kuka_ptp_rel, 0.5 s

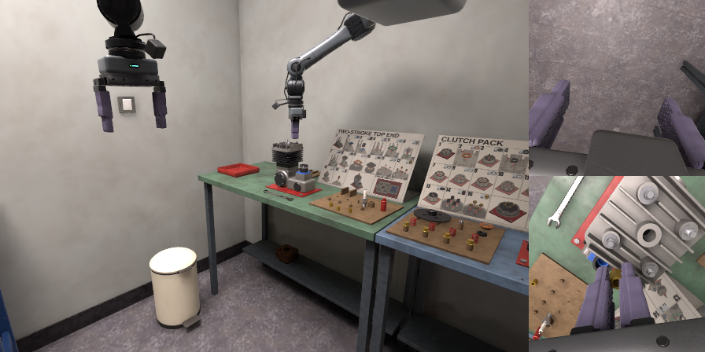R joints 81 37 -116 73 -59 2 -100, 535 -313 252, 0 0 -100, 74 -68 0, 12. L joints 8 84 -22 117 -80 -11 118, 325 458 361, 0 0 -100, 0 -100 0, 94. Torso joints 699. Base. Camera -265 686 403, 68 -68 -25, -71 -70 -1

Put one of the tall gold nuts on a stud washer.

R: PTP_REL {A1 1.66, A2 -12.52, A3 -13.79, A4 -25.03, A5 5.95, A6 19.76, A7 -48.55}
R: GRIP(0.0)
L: PTP_REL {A1 -0.08, A2 0.07, A3 -0.03, A4 0.06, A5 0.10, A6 0.02, A7 0.03}
